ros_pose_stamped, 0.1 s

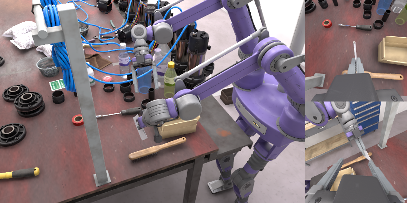R 547 -118 261, 16 77 -61, 86 -41 -29, 76. L 609 -24 145, 8 -56 -83, -99 -12 -2, 2. Camera 853 718 972, -28 -70 -66, -93 37 0
right_pose: {position: {x: 0.5474, y: -0.1177, z: 0.2612}, orientation: {x: -0.791, y: -0.427, z: -0.282, w: 0.337}}
right_gripper: {position: 0.0759}
left_pose: {position: {x: 0.6091, y: -0.0244, z: 0.1454}, orientation: {x: 0.715, y: -0.635, z: 0.225, w: 0.188}}
left_gripper: {position: 0.0018}

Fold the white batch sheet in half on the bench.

right_pose: {position: {x: 0.5422, y: -0.1376, z: 0.2634}, orientation: {x: -0.835, y: -0.396, z: -0.246, w: 0.291}}
left_pose: {position: {x: 0.6165, y: -0.0410, z: 0.1302}, orientation: {x: 0.727, y: -0.651, z: 0.167, w: 0.143}}
left_gripper: {position: 0.0003}
